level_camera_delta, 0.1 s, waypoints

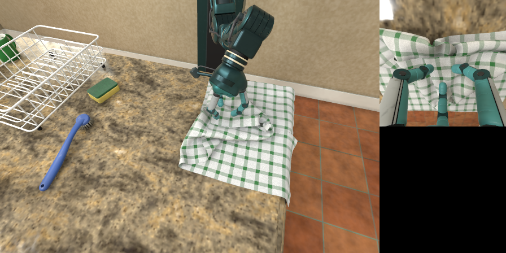R 88 452 414, 0 100 0, 74 0 67, 44, tips 0 -30 152, 26 15 152, -26 15 153. Camera 498, -3 79 61, 100 4 0

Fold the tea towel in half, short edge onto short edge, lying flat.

R502528503500500500501t500500500i500500500m500500499
